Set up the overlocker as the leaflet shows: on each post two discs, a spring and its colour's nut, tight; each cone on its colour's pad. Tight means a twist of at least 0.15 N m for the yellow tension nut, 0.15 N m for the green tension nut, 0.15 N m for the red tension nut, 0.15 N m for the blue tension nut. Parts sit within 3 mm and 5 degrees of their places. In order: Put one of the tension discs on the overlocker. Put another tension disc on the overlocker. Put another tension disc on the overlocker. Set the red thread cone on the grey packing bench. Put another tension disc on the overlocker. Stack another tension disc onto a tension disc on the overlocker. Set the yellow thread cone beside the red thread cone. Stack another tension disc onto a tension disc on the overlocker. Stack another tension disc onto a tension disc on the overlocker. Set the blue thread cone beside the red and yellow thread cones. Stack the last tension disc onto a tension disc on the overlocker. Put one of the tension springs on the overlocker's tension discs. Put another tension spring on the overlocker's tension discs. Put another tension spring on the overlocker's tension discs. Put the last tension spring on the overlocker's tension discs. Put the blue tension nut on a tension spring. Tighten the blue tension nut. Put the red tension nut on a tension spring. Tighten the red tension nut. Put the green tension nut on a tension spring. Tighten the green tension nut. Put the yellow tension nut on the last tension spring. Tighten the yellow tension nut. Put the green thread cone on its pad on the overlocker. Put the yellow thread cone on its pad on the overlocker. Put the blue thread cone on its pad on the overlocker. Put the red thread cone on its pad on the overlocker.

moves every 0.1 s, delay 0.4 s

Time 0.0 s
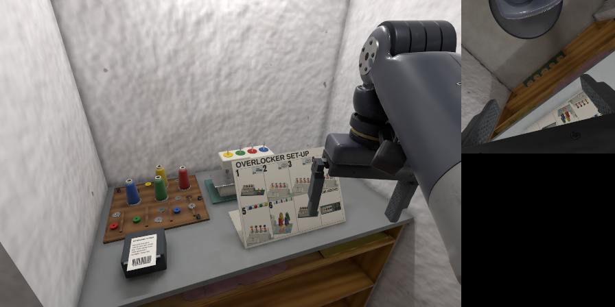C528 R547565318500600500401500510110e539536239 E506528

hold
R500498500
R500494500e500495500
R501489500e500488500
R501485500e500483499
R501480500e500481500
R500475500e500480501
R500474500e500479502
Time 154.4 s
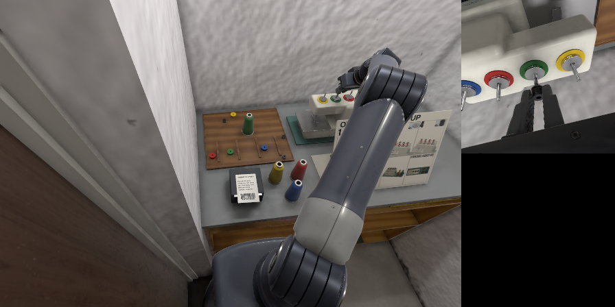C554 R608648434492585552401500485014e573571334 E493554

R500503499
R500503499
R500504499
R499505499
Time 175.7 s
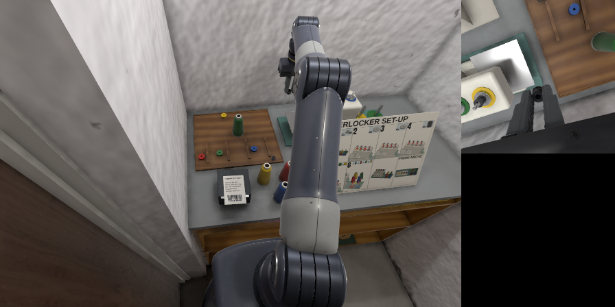C554 R555644427500600500400500493014e544572344 E493554

B500444499
B500450500
B500460500
B500471500
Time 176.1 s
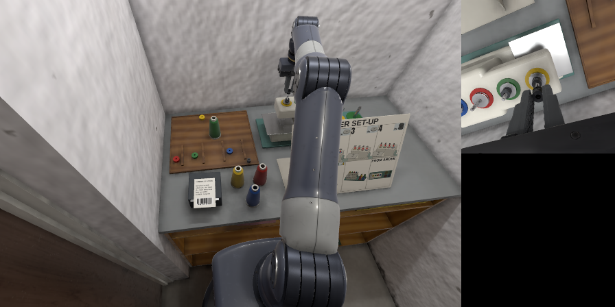C554 R554644427500600500400500493014e544572344 E493554

B500484499
hold
hold
hold
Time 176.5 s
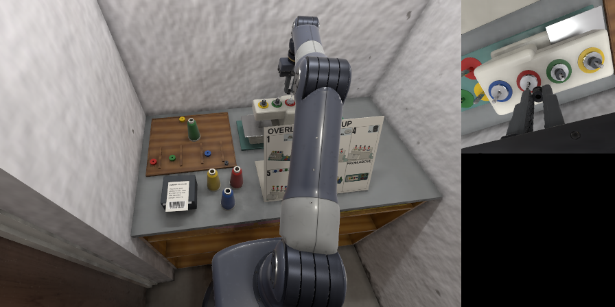C554 R554644427500600500400500493014e543572344 E493554

hold
hold
R499501499
R498503499
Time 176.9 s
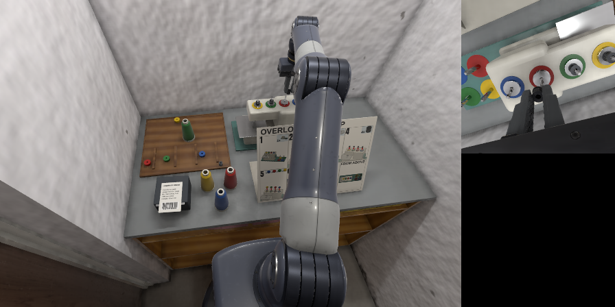C554 R554644427500600500400500493014e544572344 E493554

R498504499
R498504499
R497504499
R498505499
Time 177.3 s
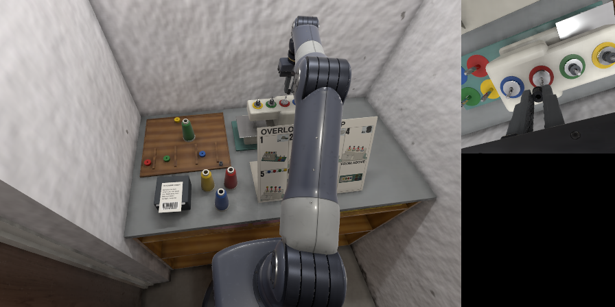C554 R554644427500600500400500493014e544572344 E493554

R499503499
R499501499
R500500499
R501500499
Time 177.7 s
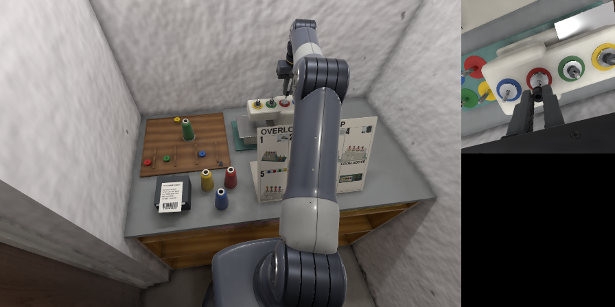C554 R553646427500600500400500493014e543573344 E493554

R501500499
R500500500
R499501500
hold
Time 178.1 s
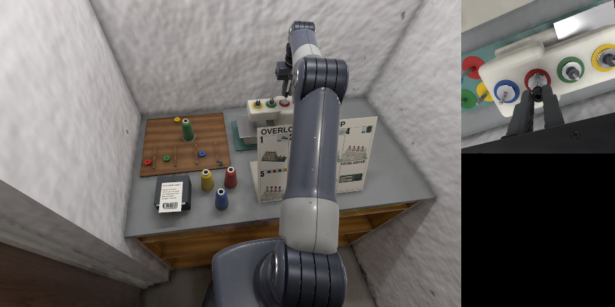C554 R553647427500600500400500493014e543573345 E493554

R499501498
R500503498
R500504498
R501505499
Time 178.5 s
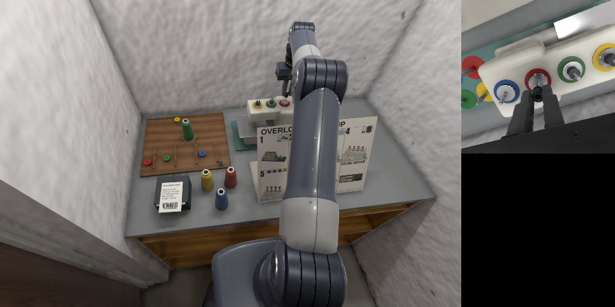C554 R553648427500600500400500493014e543573345 E493554

R500504499
R500504499
R500504499
R500505499
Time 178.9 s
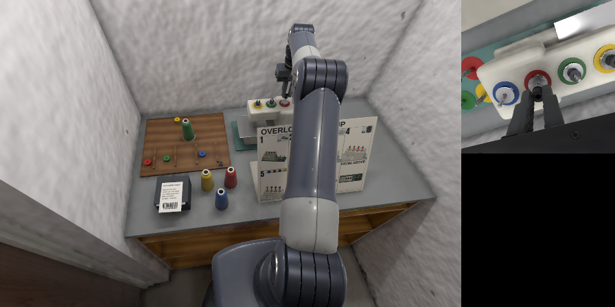C554 R553649427500600500400500493014e543573345 E493554

R500504499
R500504499
R500504499
R500505499
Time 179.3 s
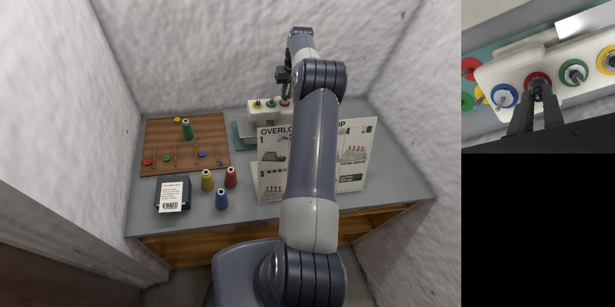C554 R553652427500600500400500493014e543574345 E493554

hold
hold
hold
R500499499500500500514
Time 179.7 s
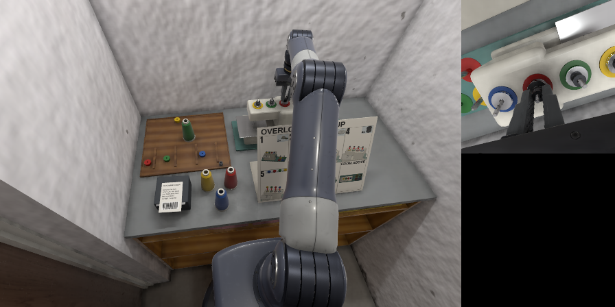C554 R553654427500600500400500493014e543575346 E493554

hold
hold
hold
hold
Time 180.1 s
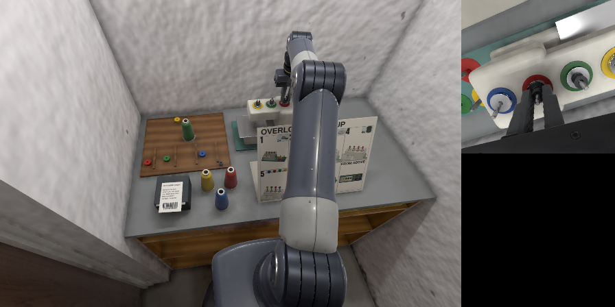C554 R553655427500600500400500493014e543575346 E493554

hold
R500490498
R499481496
R489473490
R477472482
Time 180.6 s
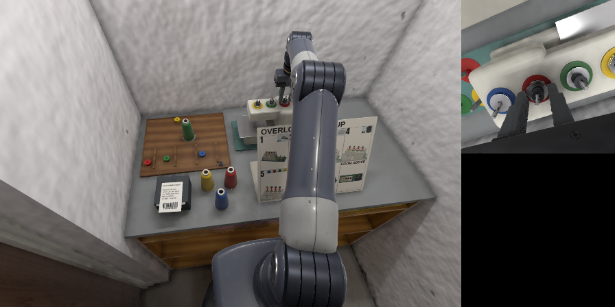C554 R553655427500600500400500493028e543575346 E493554

R467480475
R461492471
R456502469
R456508471
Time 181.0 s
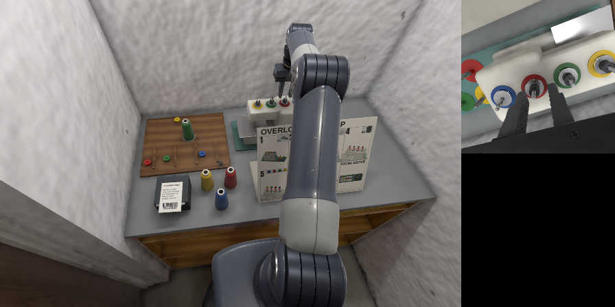C554 R549646424500600500400500493028e542570343 E493554

R457513472
R458516471
R461519471
R463521472
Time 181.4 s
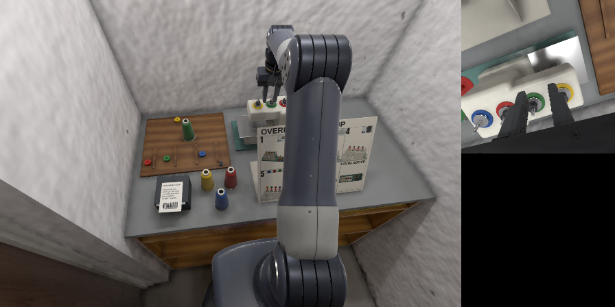C554 R532644412500600500400500493028e534556334 E493554

R463525472
R463528474
R466532475
R469534476500499501500
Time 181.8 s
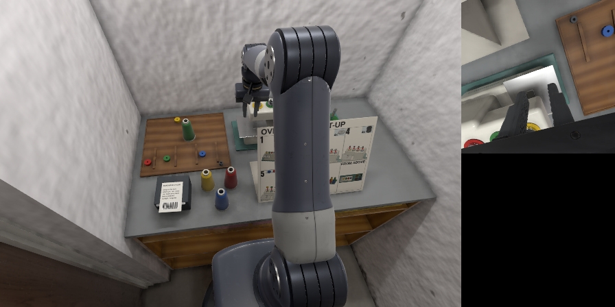C554 R514652400500600500400500493028e525551328 E493554

R472538479
R476541482
R483543486
R490541490
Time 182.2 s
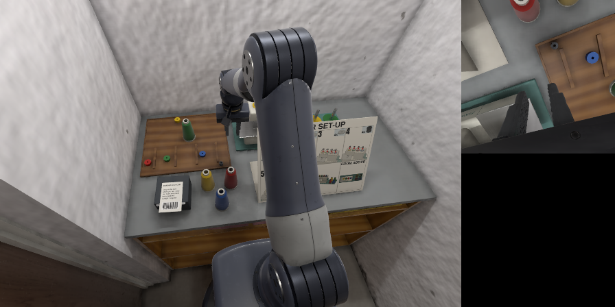C554 R498666389500600500400500493028e517551327 E493554

R495532494
R498520498
R500509499
R501502499
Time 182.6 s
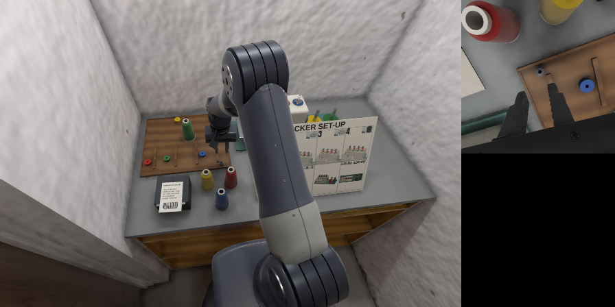C554 R489684382500600500400500493028e509558331 E493554

hold
hold
hold
R502504499
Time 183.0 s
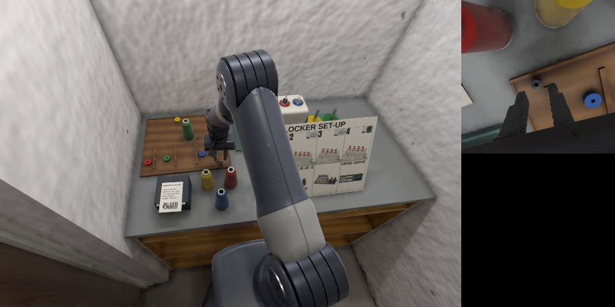C554 R488692381500600500400500493028e506565335 E493554

R502510499
R502515499
R501516499
R501513499
R501508500
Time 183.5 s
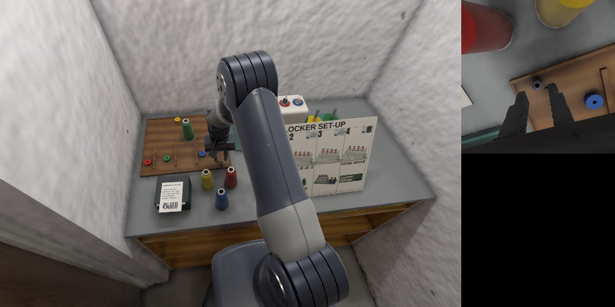C554 R488694381500600500400500493028e506565335 E493554

R501504499
hold
hold
R501499499500500500472
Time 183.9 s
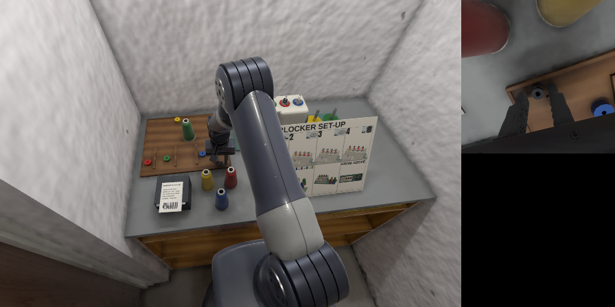C554 R488700381500600500400500493028e505570338 E493554

hold
hold
hold
hold
hold
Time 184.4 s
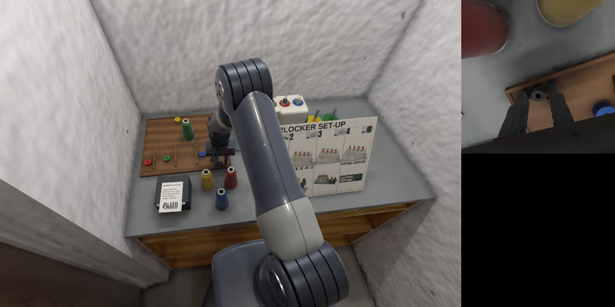C554 R488701381500600500400500493024e505571339 E493554

R501491499
R501481499
R503468501
R506458503
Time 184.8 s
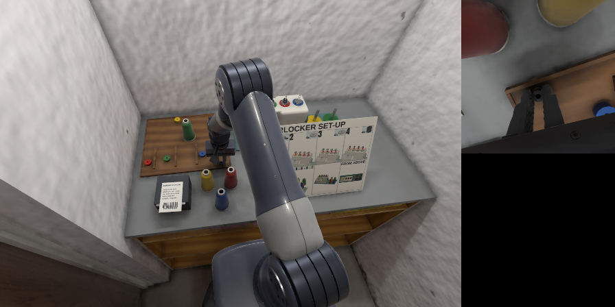C554 R488701381500600500400500493014e505571339 E493554

R511451505
R515451508
R522453513
R529456517
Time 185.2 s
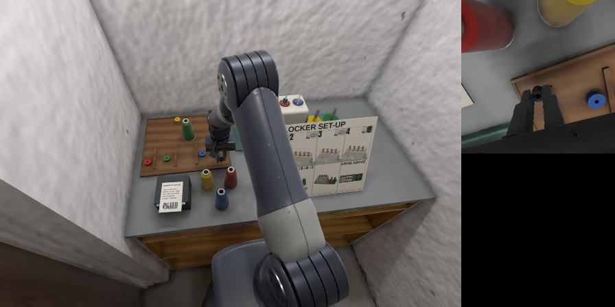C554 R489691381500600500400500493014e506565335 E493554

R534460520
R537464521
R540469523
R541472524
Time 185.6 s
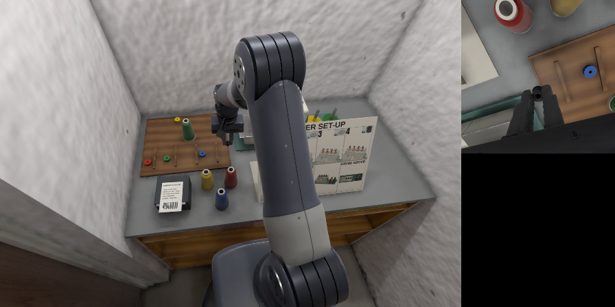C554 R497670386499600500400499493014e514553328 E493554

R543475524
R543479524
R545482526
R545484527
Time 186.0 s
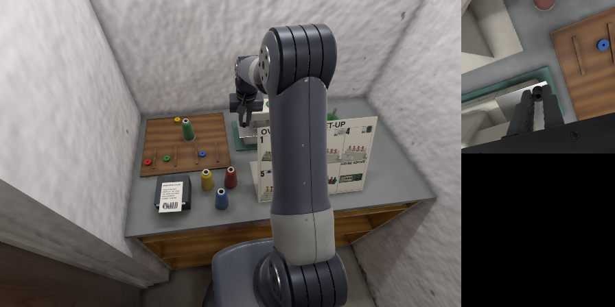C554 R513655396499600500400499493014e523549326 E493554

R545486526
R544489525
R545492526
R546495526
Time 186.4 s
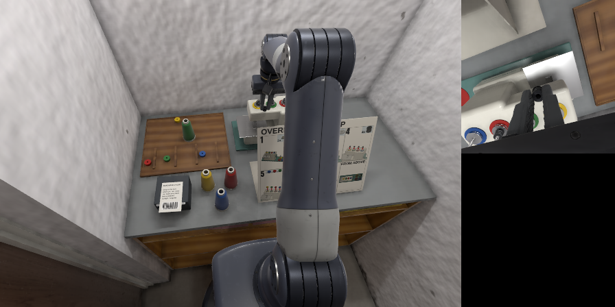C554 R532646408499600499400499493014e532552330 E493554

R544498525
R538502521
R526507514
R514511508
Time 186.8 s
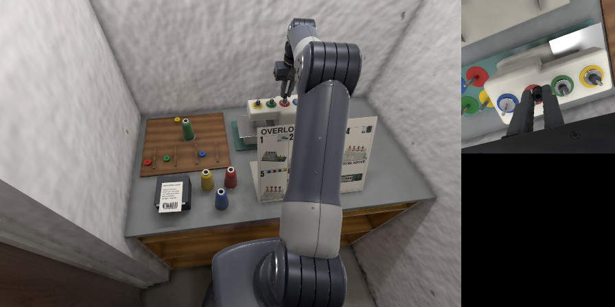C554 R552641420499600499400499492014e541561337 E493554

R505507503
R501502500
hold
hold
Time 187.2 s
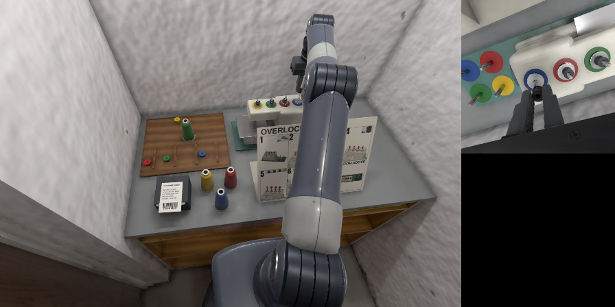C554 R566644428499600499400499493014e549577345 E493554

hold
R500501499
R500503500
R500505499
R500504499
R499502499
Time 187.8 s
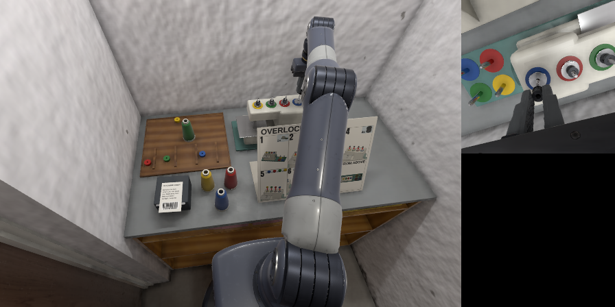C554 R567645429500600500400500493014e550579346 E493554

R499501499
R500501499
hold
R501501499
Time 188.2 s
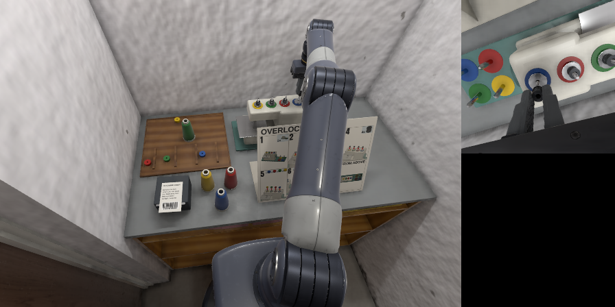C554 R567647429500600500400500493014e550580347 E493554

R501500499
hold
R500500500
R500502499
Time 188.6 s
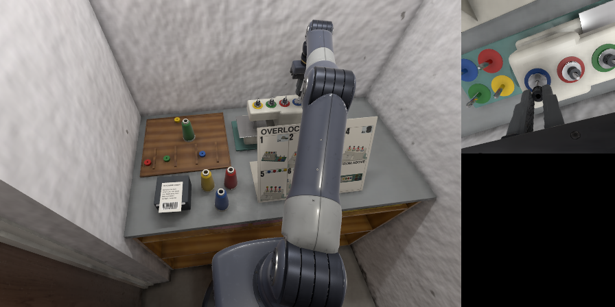C554 R567648429500600500400500493014e550580347 E493554

R499504498
R499504498
R500504499
R501505499
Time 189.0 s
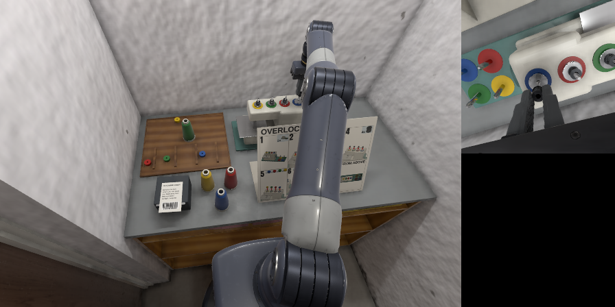C554 R567648429500600500400500493014e550580347 E493554

R501505499
R500504499
R499504499
R499504499
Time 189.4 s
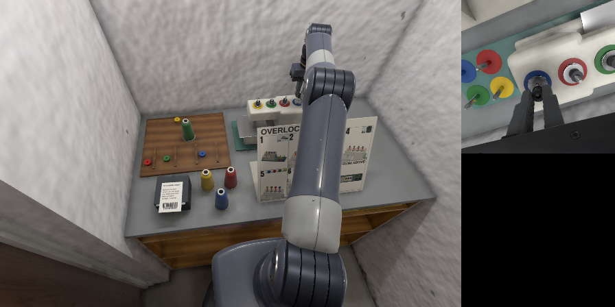C554 R567651429500600500400500493014e550580347 E493554

R500504499
R500505499
R500505499
hold
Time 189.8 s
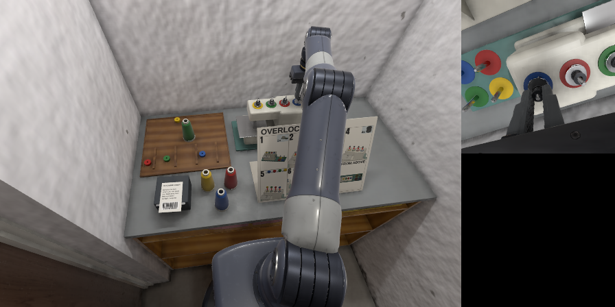C554 R567653429500600500400500493014e550581347 E493554

hold
R500501499500500500514
hold
hold
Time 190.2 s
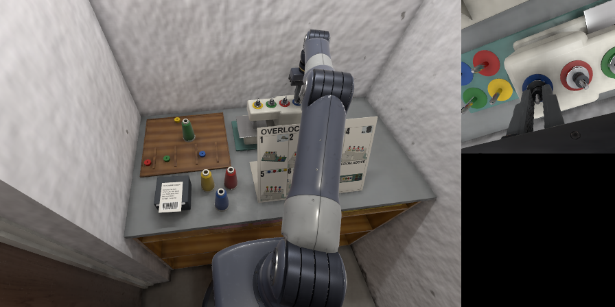C554 R567655429500600500400500493014e550582348 E493554

hold
hold
hold
R499489499
